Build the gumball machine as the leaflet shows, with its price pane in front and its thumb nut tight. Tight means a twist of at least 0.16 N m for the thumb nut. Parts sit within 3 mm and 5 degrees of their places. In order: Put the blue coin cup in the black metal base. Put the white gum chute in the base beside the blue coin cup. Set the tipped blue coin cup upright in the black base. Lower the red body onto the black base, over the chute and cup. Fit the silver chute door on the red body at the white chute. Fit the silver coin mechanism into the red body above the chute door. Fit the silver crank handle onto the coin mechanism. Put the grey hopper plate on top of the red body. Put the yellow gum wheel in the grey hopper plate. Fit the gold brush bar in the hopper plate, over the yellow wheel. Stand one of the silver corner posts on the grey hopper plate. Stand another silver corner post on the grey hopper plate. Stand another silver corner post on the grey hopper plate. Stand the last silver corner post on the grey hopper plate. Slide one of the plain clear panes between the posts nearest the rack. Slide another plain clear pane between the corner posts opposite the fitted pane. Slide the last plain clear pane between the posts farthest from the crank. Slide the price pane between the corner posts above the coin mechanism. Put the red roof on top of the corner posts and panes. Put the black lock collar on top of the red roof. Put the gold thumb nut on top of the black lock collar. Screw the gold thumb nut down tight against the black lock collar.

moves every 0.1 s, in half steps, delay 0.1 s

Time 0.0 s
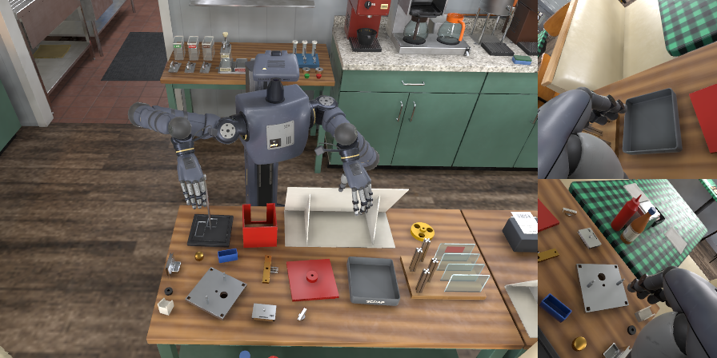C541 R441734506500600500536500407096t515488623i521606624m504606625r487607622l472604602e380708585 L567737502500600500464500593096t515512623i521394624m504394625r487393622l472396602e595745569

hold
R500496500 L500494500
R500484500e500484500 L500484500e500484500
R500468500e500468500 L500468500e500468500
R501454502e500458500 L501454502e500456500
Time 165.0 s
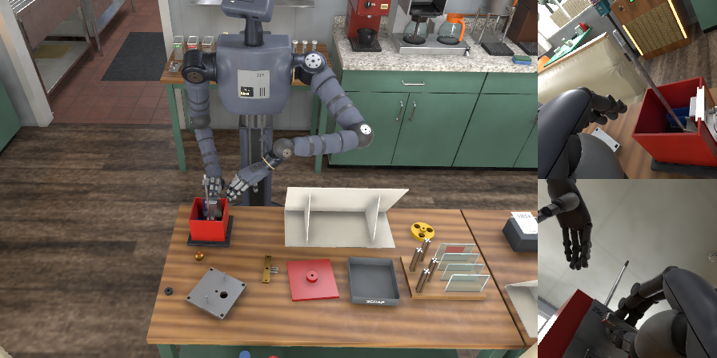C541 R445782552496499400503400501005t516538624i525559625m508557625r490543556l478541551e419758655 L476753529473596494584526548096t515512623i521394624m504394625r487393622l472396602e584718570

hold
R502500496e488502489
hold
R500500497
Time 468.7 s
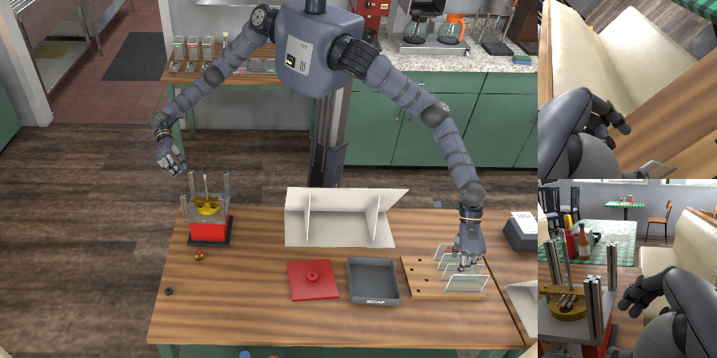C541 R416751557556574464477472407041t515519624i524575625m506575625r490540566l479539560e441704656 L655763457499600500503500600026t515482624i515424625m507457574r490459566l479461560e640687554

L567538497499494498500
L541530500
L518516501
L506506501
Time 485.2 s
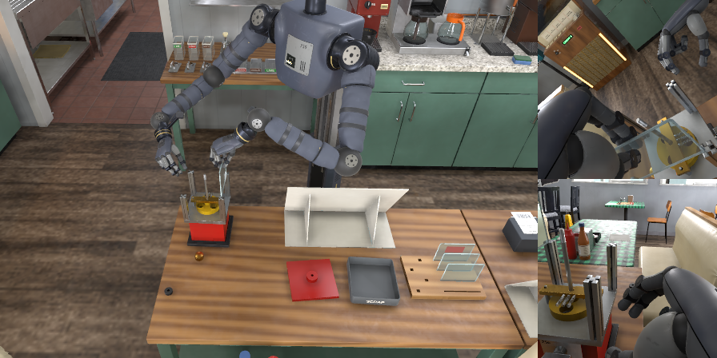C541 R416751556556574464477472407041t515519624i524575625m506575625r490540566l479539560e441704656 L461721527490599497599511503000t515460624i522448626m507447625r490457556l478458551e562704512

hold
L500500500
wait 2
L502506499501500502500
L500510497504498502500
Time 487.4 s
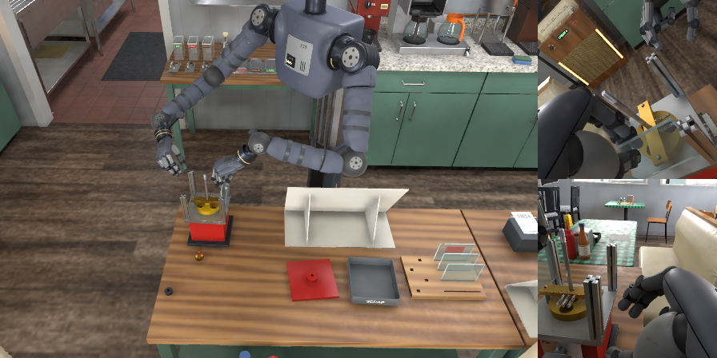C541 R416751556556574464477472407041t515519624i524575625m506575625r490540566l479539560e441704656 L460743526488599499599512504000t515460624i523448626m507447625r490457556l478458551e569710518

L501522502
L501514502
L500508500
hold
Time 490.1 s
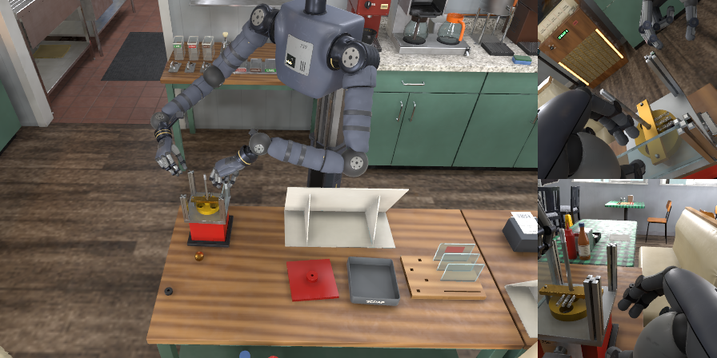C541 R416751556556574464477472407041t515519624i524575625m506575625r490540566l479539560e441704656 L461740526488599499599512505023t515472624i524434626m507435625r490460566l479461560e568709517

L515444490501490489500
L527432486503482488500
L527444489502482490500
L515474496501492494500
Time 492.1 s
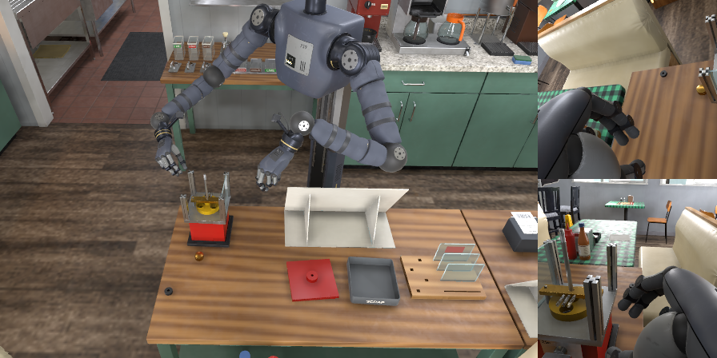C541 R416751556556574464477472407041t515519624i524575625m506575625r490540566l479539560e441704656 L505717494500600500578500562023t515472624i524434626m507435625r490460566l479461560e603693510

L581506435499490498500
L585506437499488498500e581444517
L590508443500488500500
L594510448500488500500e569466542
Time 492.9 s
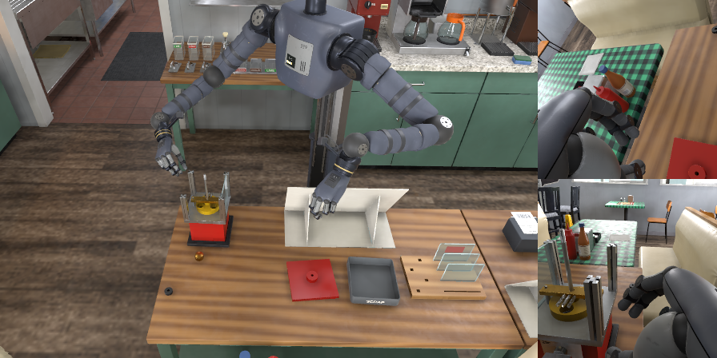C541 R416751556556574464477472407041t515519624i524575625m506575625r490540566l479539560e441704656 L546720471499600501566500575023t515472624i524434626m507435625r490460566l479461560e634681528

L608520485499480498500
L605524487500480497500
L604528489500480497500
L602532490499480498500
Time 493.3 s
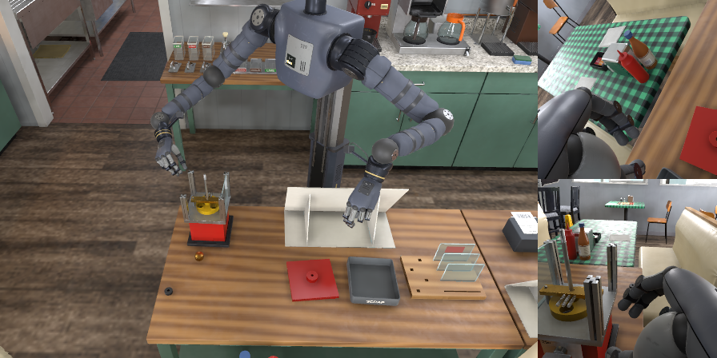C541 R416751556556574464477472407041t515519624i524575625m506575625r490540566l479539560e441704656 L569725467500600500554500584023t515472624i524434626m507435625r490460566l479461560e639685546

L601532491500482500500
L601530491500482500500
L601530491499482498500e499514547
L599532492500482497500e488526543
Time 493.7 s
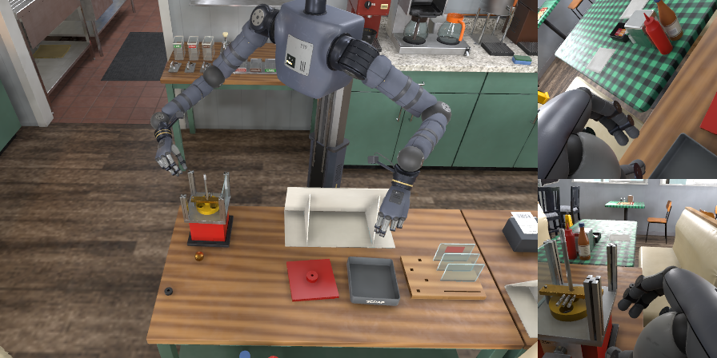C541 R416751556556574464477472407041t515519624i524575625m506575625r490540566l479539560e441704656 L592732465500600500541500591023t515472624i524434626m507435625r490460566l479461560e641687558

L598534498502480499500
L601534504500480500500
L602536506500482500500
L598538504499484498500
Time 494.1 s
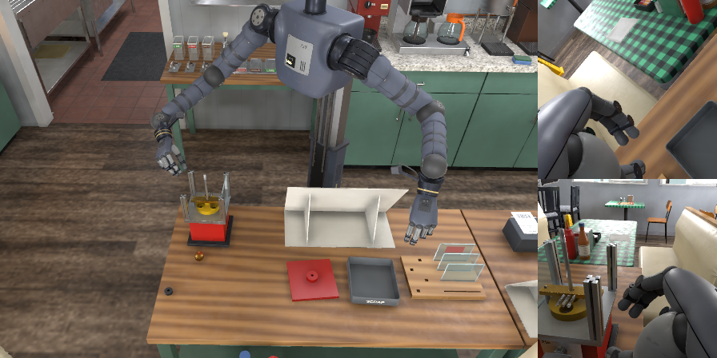C541 R416751556556574464477472407041t515519624i524575625m506575625r490540566l479539560e441704656 L614739465500600500528500596023t515472624i524434626m507435625r490460566l479461560e640689566

L597536502499484498500
L598534501500484500500
L599536505500486500500
L599542508499486498500
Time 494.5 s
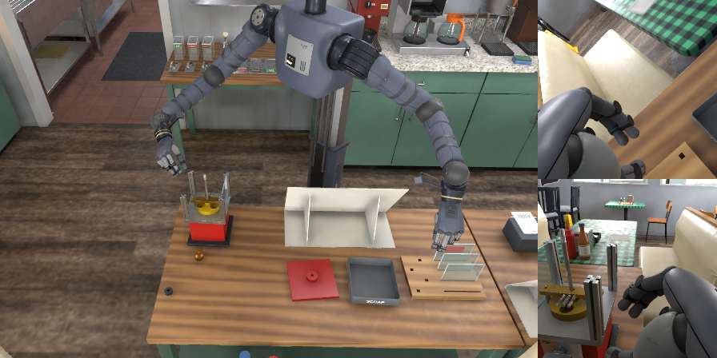C541 R416751556556574464477472407041t515519624i524575625m506575625r490540566l479539560e441704656 L636748465499600500516500599023t515472624i524434626m507435625r490460566l479461560e640689567

L597548509499486498500
L592554509499486498500
L580564510499486498500
L566572511500486500500
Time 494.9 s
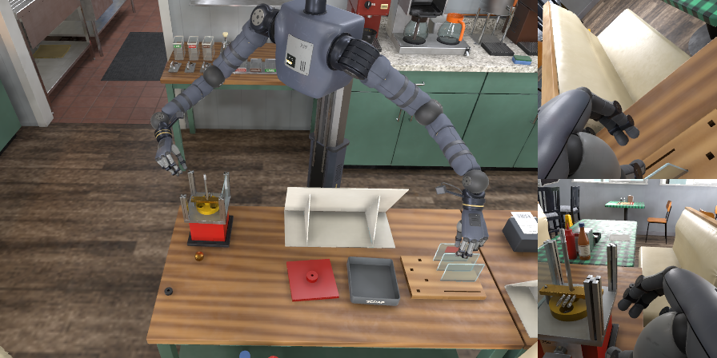C541 R416751557556574464477472407041t515519624i524575625m506575625r490540566l479539560e441704656 L657759467500600500505500600023t515472624i524434626m507435625r490460566l479461560e638692564

L546566509
L527554504500498497500
L512544503
L504538502
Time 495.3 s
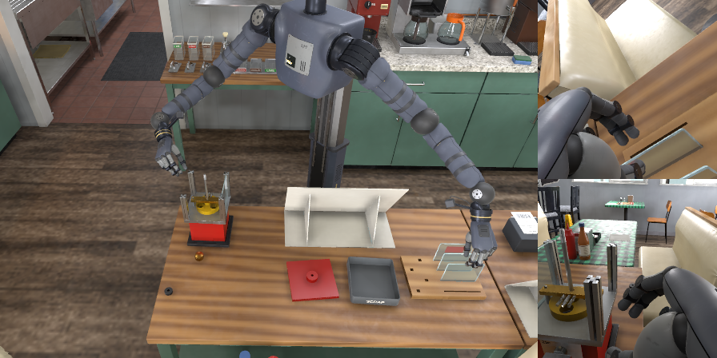C541 R416751556556574464477472407041t515519624i524575625m506575625r490540566l479539560e441704656 L666773469500600500500500600023t515472624i524434626m507435625r490460566l479461560e634697557

L502534499
L499530496
L500518497
L500506500
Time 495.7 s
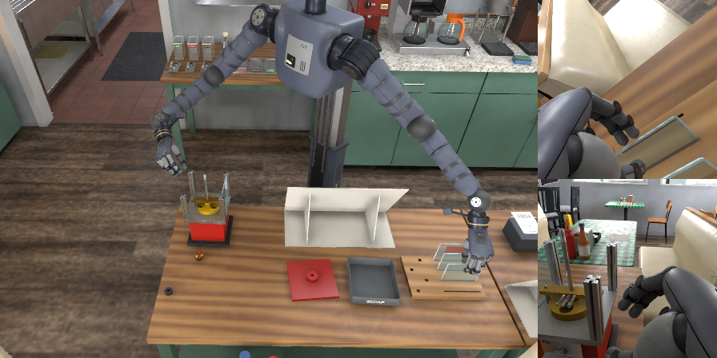C541 R416751556556574464477472407041t515519624i524575625m506575625r490540566l479539560e441704656 L666780469500600500501500600023t515472624i524434626m507435625r490460566l479461560e631699553

hold
hold
hold
hold
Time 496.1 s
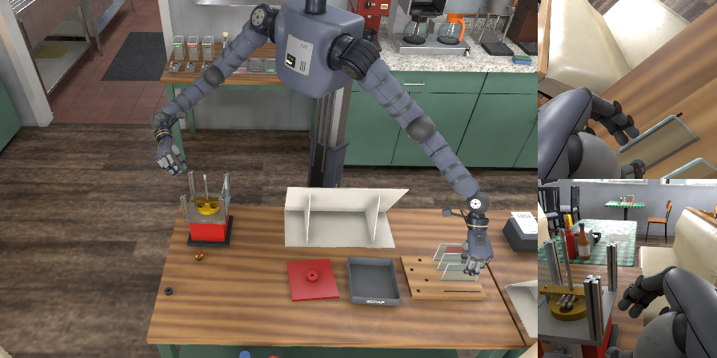C541 R416751557556574464477472407041t515519624i524575625m506575625r490540566l479539560e441704656 L666780469500600500500500600023t515472624i524434626m507435625r490460566l479461560e631699553

hold
L497500500t500497500i500505500m500504500
Lt500496500m500505500
Li500506500
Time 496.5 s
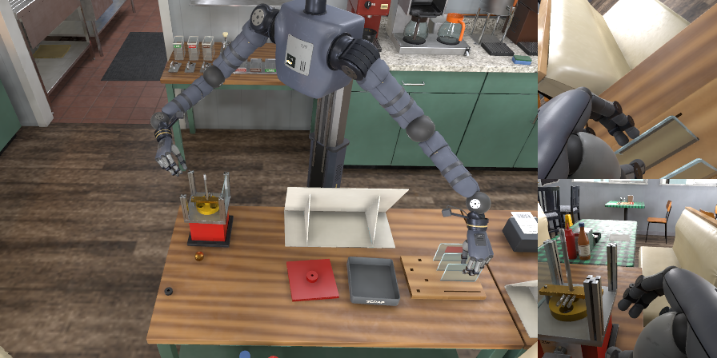C541 R416751556556574464477472407041t515519624i524575625m506575625r490540566l479539560e441704656 L666780469500600500500500600018t515470624i524438626m507438625r490460566l479461560e631699554

Lt500497500i500506499m500505500
Lt500497500i500506499m500505500
Li500505500m500505500
Lt500497500i500504500m499505500
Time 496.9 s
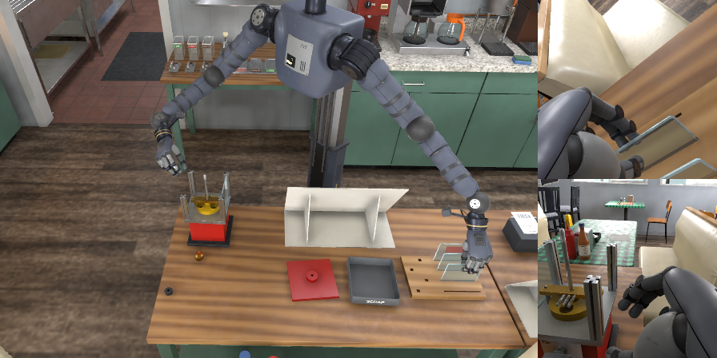C541 R416751556556574464477472407041t515519624i524575625m506575625r490540566l479539560e441704656 L666780469500600500500500600008t515466624i524444625m507443625r490460566l479461560e631699554

Lt500497500i500504500m500505500
Lt500497500i500504500m500505500
Lt500496500
Lt500499500i499500500m500501500
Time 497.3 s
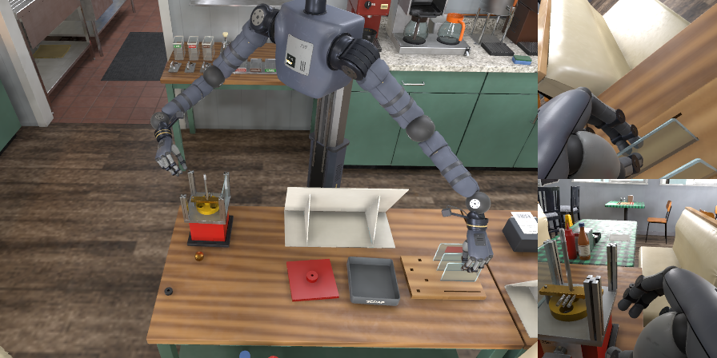C541 R416751556556574464477472407041t515519624i524575625m506575625r490540566l479539560e441704656 L666780469500600500500500600001t515464624i524448626m507448626r490460566l479461560e631699554

Lt501491497i499503498m499504497r500500499l500500499
Lt502483493i498507496m499508495r500500497l501500497
Lt502479491i498510495m499510494
Lr500500497
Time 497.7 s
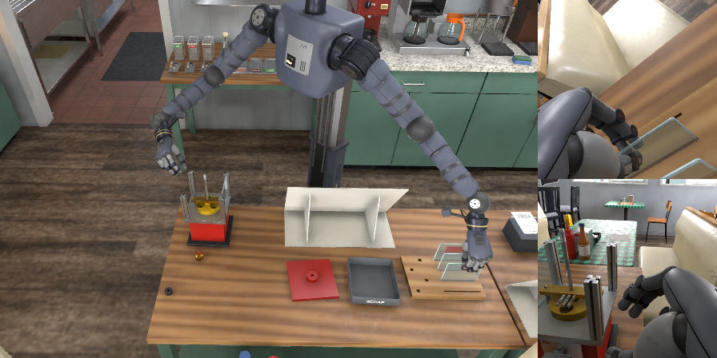C541 R416751556556574464477472407041t515519624i524575625m506575625r490540566l479539560e441704656 L666780469500600500500500600000t515462623i523449624m507449625r490460564l479461557e631699553

Lr500500497l501499497
L498492501
L498484501r500500497
L498482501r500499497l500500498
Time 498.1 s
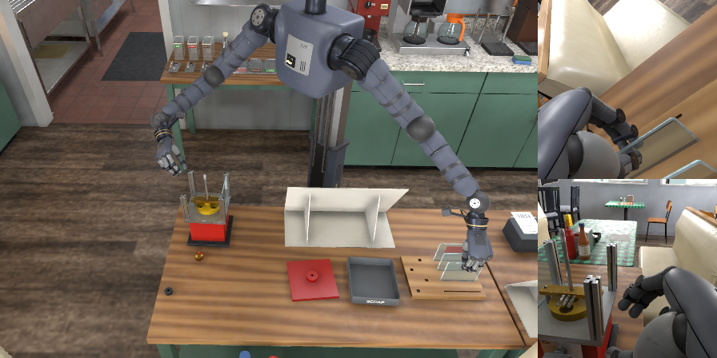C541 R416751556556574464477472407041t515519624i524575625m506575625r490540566l479539560e441704656 L666779469500600500500500600000t515462623i524449624m508449625r490460561l479460554e632699555

L498482501
L500482500m498510494r500499497l500500498
L500482500
L500488500
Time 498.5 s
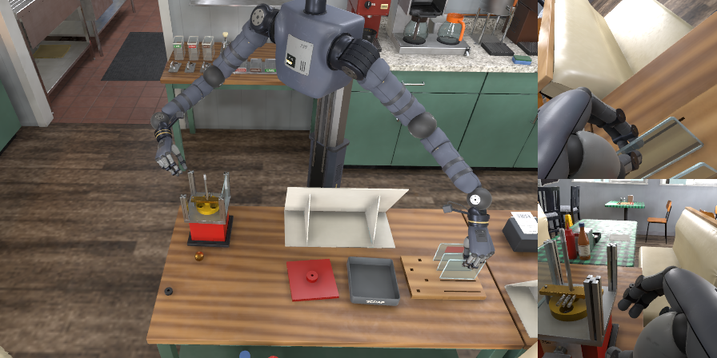C541 R416751556556574464477472407041t515519624i524575625m506575625r490540566l479539560e441704656 L666775469500600500500500600000t516462623i524449624m509449625r490459557l479460552e633697557

Li497509497r500499499l500499499
hold
hold
L497478500
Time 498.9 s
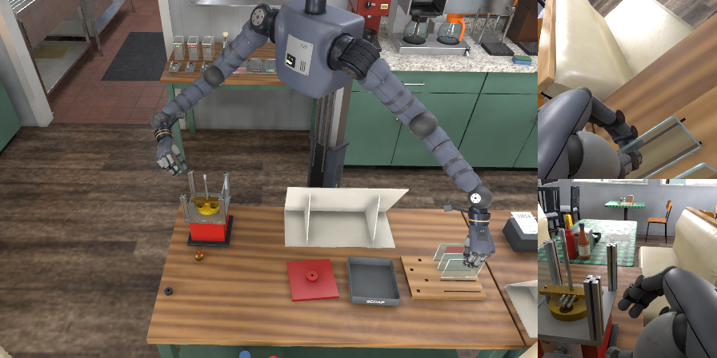C541 R416751556556574464477472407041t515519624i524575625m506575625r490540566l479539560e441704656 L666774469500600500500500600000t515462623i523449625m509449624r490458557l479459551e633697557

L492454499r499499499l500499499
L478430502500504500500
L463418504500508500500
L442428498500512500500
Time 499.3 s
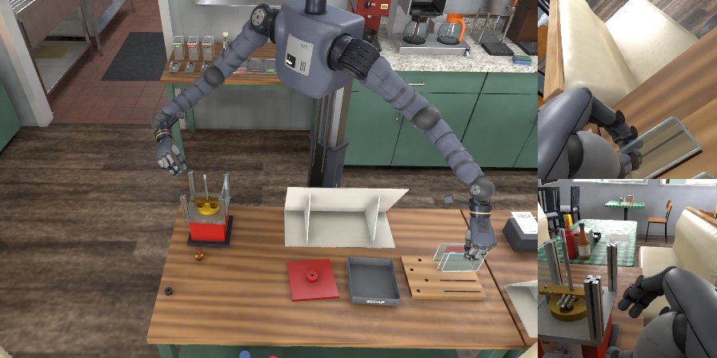C541 R416751556556574464477472407041t515519624i524575625m506575625r490540566l479539560e441704656 L661760469501600500503500600000t515462623i523449625m509449624r490457556l478458551e638692565

L422446489501516502500
L409462483501516502500
L405472481501514502500
L404474482501514502500
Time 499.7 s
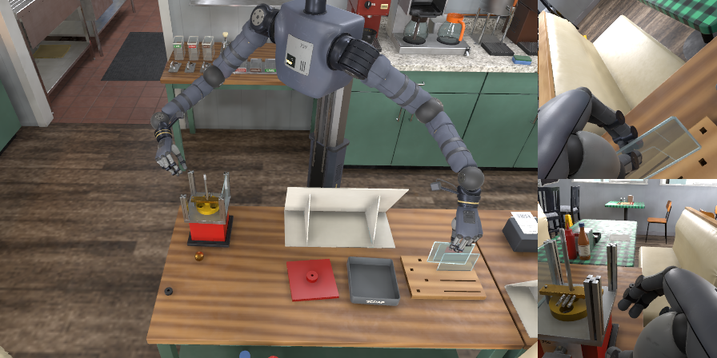C541 R416751556556574464477472407041t515519624i524575625m506575625r490540566l479539560e441704656 L642751466500600500515500599000t515462623i523449625m509449624r490457556l478458550e640689567

L402472484498514501500
L402470486500514500500
L401470492501514502500
L402464496501516502500
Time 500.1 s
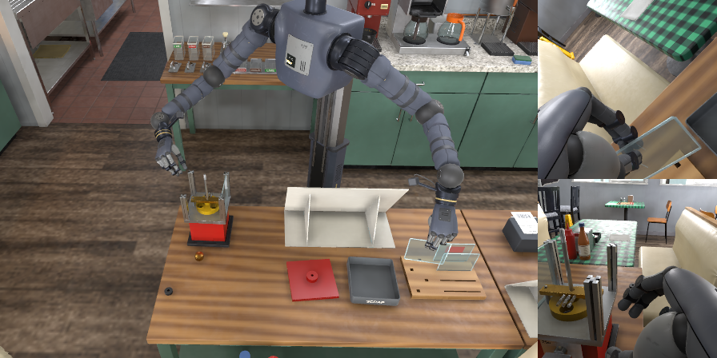C541 R416751556556574464477472407041t515519624i524575625m506575625r490540566l479539560e441704656 L620744463500600500525500597000t515462623i523449625m509449624r490457556l478458550e639690564

L404458502500520500500
L407458505500520500500i498509496m497511495
L407460505501518502500
L408462507501518502500e504490466
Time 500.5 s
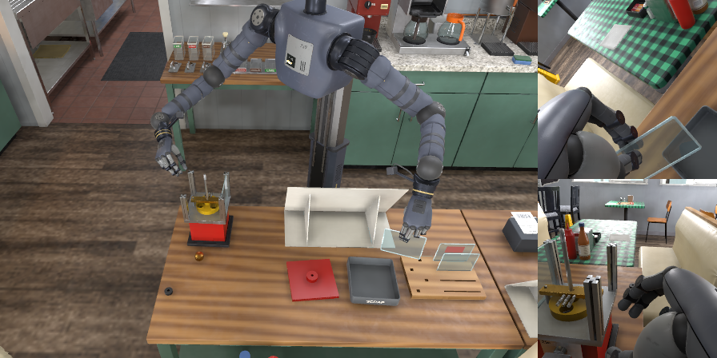C541 R416751556556574464477472407041t515519624i524575625m506575625r490540566l479539560e441704656 L599736464500600501539499592000t515462623i523449625m509449625r490457556l478458550e639690559

L410462506498520501500
L410460506500520500500
L408460504501518502500
L407464508501518502500
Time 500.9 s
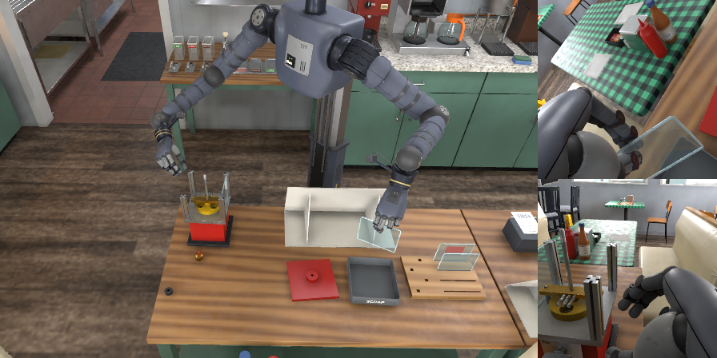C541 R416751556556574464477472407041t515519624i524575625m506575625r490540566l479539560e441704656 L579727465500600500552500586000t515462623i523449625m509450625r490457556l478458550e639688549

L403468511500520500500
L402468509500520500500
L402470509501520502500t503480492i498508496m496511493
L402474509501520502500
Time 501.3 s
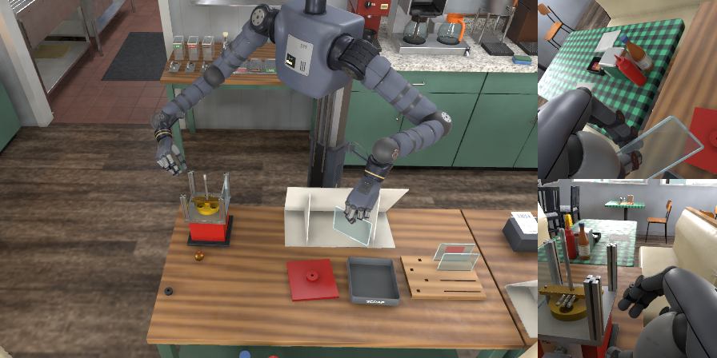C541 R416751556556574464477472407041t515519624i524575625m506575625r490540566l479539560e441704656 L557720467500600500564499577000t515462623i523449625m508450625r490457556l478458550e635685534

L401476510498520501500
L400480516498520501500m499509495
L402484522501518502500
L406488527501518502500t502481492m500508496
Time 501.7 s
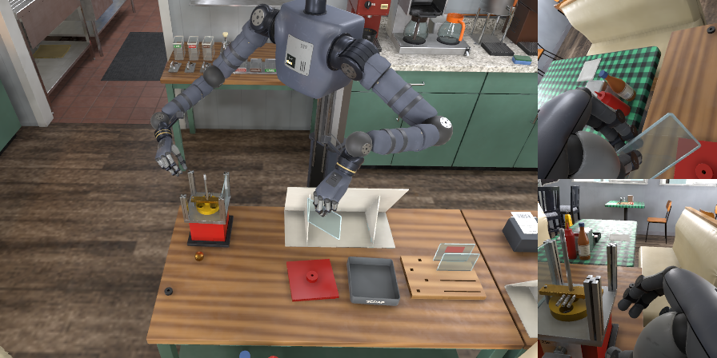C541 R416751556556574464477472407041t515519624i524575625m506575625r490540566l479539560e441704656 L535716471501600500575499566000t516461623i523449625m505450625r490457556l478458550e627678517

L407488531500520503500
L408488535500520503500
L408486538501518502500
L404486541501518502500
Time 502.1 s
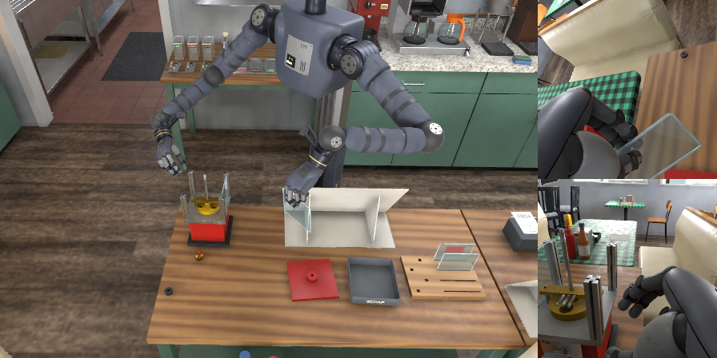C541 R416751556556574464477472407041t515519624i524575625m506575625r490540566l479539560e441704656 L515713479501600500583499555000t515461623i523449625m505450625r490457556l478458550e613679506

L403488542500520503500
L405492545500520503500
L407494547500518500500
L409494543500518500500
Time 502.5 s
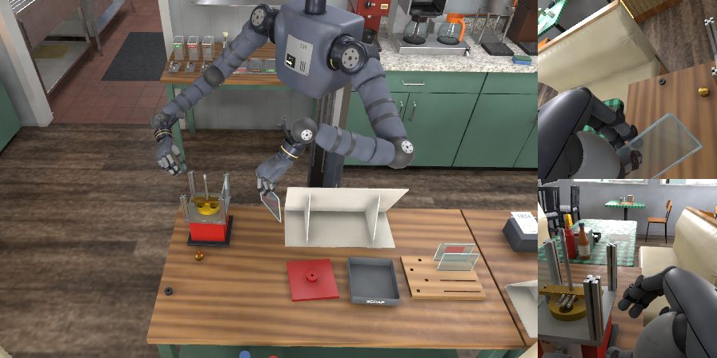C541 R416751556556574464477472407041t515519624i524575625m506575625r490540566l479539560e441704656 L494712488501600500591499542000t515461623i523449625m505450625r490457556l478458550e592690502

L409496537500518503500
L405498532500518503500
L403500529500520500500t501482492
L403500526500518500500
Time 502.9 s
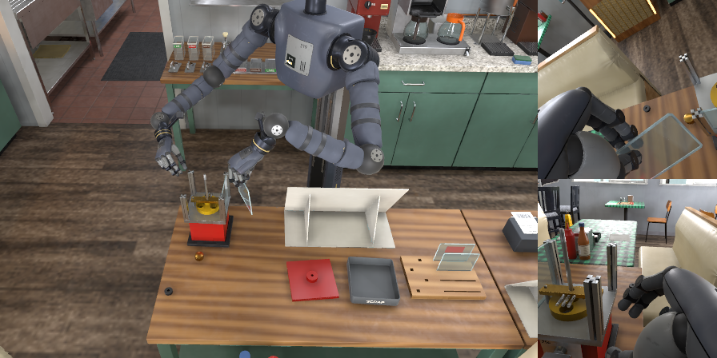C541 R416751556556574464477472407041t515519624i524575625m506575625r490540566l479539560e441704656 L473711496501600500596499529000t515461623i523449625m505450625r490457556l478458550e570694502

L404502524498518501500
L403504519500518503500
L400506519500518503500
L402506522500518503500
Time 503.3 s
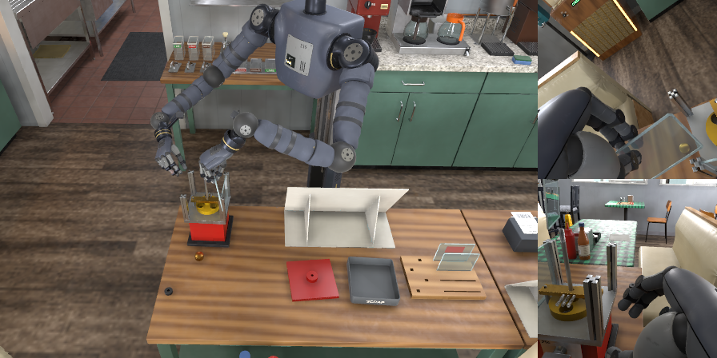C541 R416751556556574464477472407041t515519624i524575625m506575625r490540566l479539560e441704656 L451712501500600500599499515000t515461623i523449625m505450625r490457556l478458550e549692504

L409506530500518503500
L416506542499520506500
L424506556499518508500t500482493i498509496
L445512575501514507500
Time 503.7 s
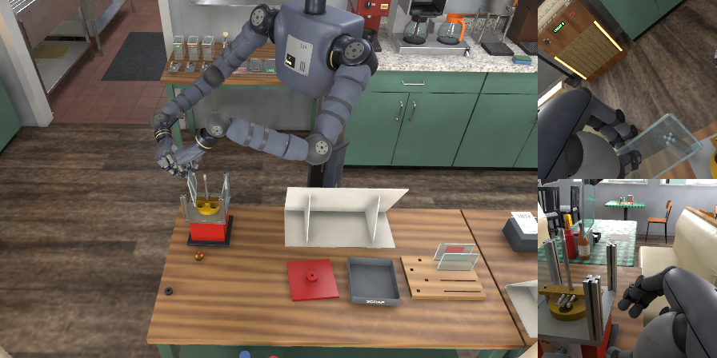C541 R416751556556574464477472407041t515519624i524575625m506575625r490540566l479539560e441704656 L432714510498600500600502500000t515461623i523449625m505450625r490457556l478458550e533690510

L466520586501510504500
L485520574500504503500
L497514554
L501506527
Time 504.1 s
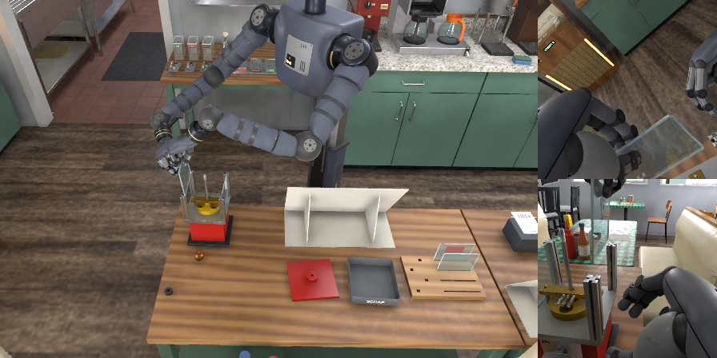C541 R416751557556574464477472407041t515519624i524575625m506575625r490540566l479539560e441704656 L427718526496600500600504496000t515461623i524449625m505450625r490457556l478458550e529693516

L501502507
hold
L500500500
hold
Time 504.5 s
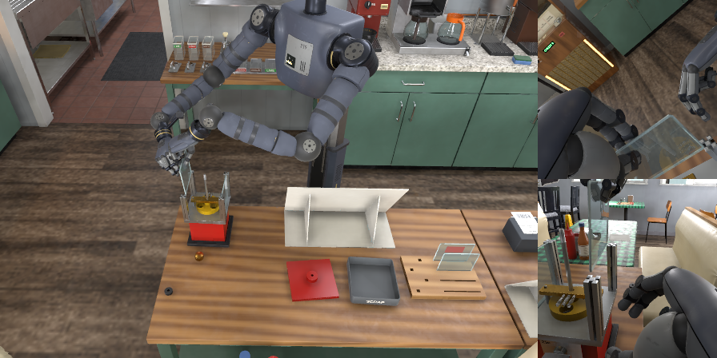C541 R416751556556574464477472407041t515519624i524575625m506575625r490540566l479539560e441704656 L427718527496600500600504496000t515461623i524449625m505449625r490457556l478458550e529694517

L500498503498502501500
hold
L498500501497502503500
L497502503497504505500
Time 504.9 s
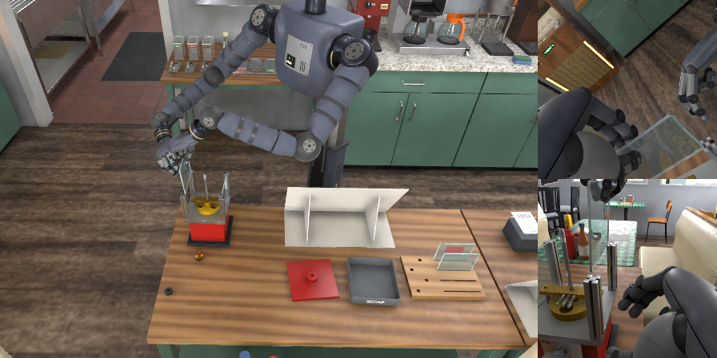C541 R416751556556574464477472407041t515519624i524575625m506575625r490540566l479539560e441704656 L427718527495600499600505495000t515461623i524449625m505449625r490457556l478458550e529694517

L497500503
L497500503498502501500
L498500504498502501500
Lt500482493m501509495
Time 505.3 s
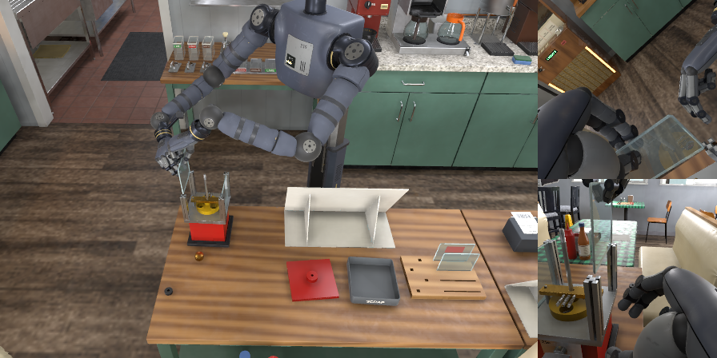C541 R416751556556574464477472407041t515519624i524575625m506575625r490540566l479539560e441704656 L426718528493600498599507492000t515461623i524449625m505449625r490457556l478458550e529694517

hold
L502498499
hold
hold
